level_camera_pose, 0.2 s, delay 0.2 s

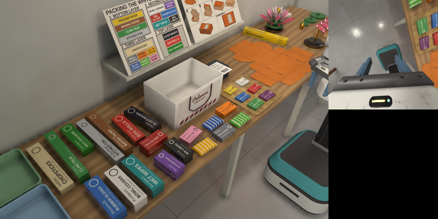R 656 733 986, 0 100 0, -41 0 91, 68. Base. Camera 986, 0 65 76, 100 0 0
R664683496500600500459500591068 B500500500

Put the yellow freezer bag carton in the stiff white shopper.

R666683516500600500490500600058
